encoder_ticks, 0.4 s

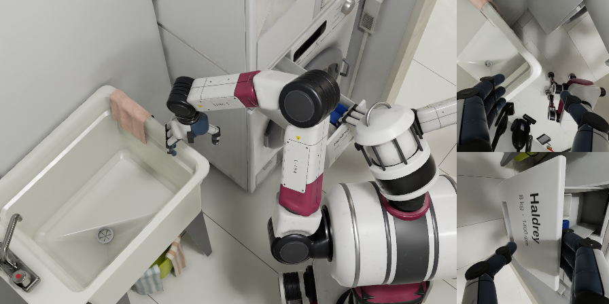R joints 116 33 68 129 -135 -53 69, 537 -3 815, 43 42 -80, 57 56 60, 54, tips 0 -36 145, 23 35 146, 0 35 147, -23 35 147. L joints 169 -11 -54 117 37 -58 20, 445 456 988, 0 0 -100, 0 -100 0, 93, tips 0 56 145, 23 -54 147, 0 -54 147, -23 -54 147. Torso joints 107. Camera -289 369 2438, 43 0 -90, -7 -100 -3
3363,2420,2820,3515,512,1440,2837,54,0,-36,145,23,35,146,0,35,147,-23,35,147,3969,1918,1433,3374,2475,1383,2280,93,0,56,145,23,-54,147,0,-54,147,-23,-54,147,107

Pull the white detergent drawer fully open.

3363,2428,2817,3527,509,1437,2840,41,0,-37,145,23,32,147,0,32,147,-23,31,147,3971,1916,1433,3376,2475,1383,2280,93,0,56,145,23,-55,147,0,-55,147,-23,-55,147,107
